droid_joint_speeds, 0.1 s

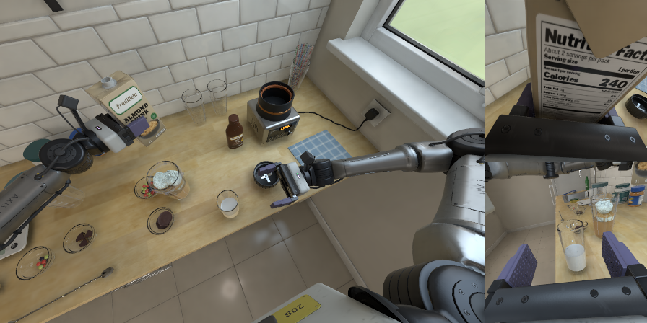R joints 74 73 -113 133 -155 -32 30, 322 -155 165, 10 99 6, 99 -10 0, 94. L joints 80 49 -85 97 -38 11 -60, 638 127 262, 53 -84 -14, -85 -53 0, 59. Torso joints 480. Camera 218 -26 619, 42 -18 -89, -40 -91 0

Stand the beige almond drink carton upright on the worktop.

[0.00, 0.00, 0.00, 0.00, 0.00, 0.00, 0.00, 0.00, -0.31, -0.20, 0.19, -0.39, -0.04, -0.01, -0.17, 0.48, 0.000]
